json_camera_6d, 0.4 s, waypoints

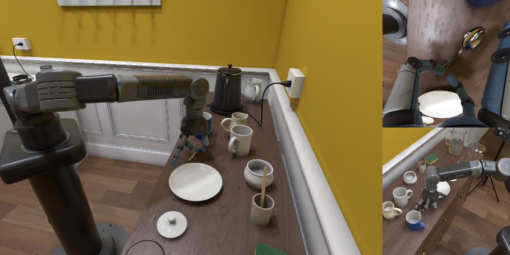R 12 85 808, 1 87 50, 78 31 -54, 12, tips 0 -15 133, 115 0 129, 0 13 132, -114 0 130. Camera 500, 0 -87 -50
{"arm": {"position": [0.012, 0.085, 0.808], "rotation": [0.623, -0.392, 0.677, 0.782, 0.306, -0.542], "gripper": 0.012, "thumb": [0.000, -0.015, 0.133], "index": [0.115, 0.000, 0.129], "middle": [0.000, 0.013, 0.132], "ring": [-0.114, 0.000, 0.130]}}

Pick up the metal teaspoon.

{"arm": {"position": [0.012, 0.110, 0.821], "rotation": [0.622, -0.392, 0.677, 0.783, 0.306, -0.542], "gripper": 0.019, "thumb": [0.000, -0.017, 0.133], "index": [0.115, 0.000, 0.129], "middle": [0.000, 0.017, 0.133], "ring": [-0.114, 0.000, 0.129]}}
